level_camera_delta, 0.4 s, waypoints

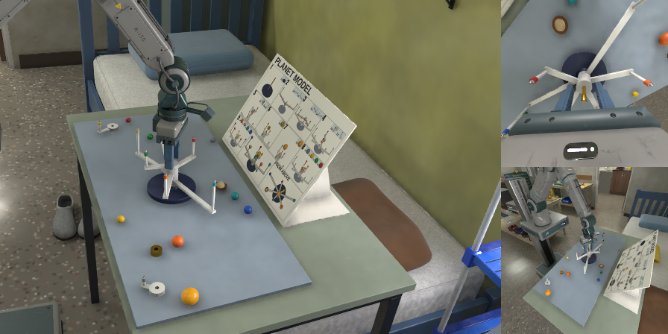R -125 760 1146, 0 100 0, -17 0 -99, 42. Base. Camera 865, 5 56 83, 100 -9 0

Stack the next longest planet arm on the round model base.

R489436514500497500508 B500500500
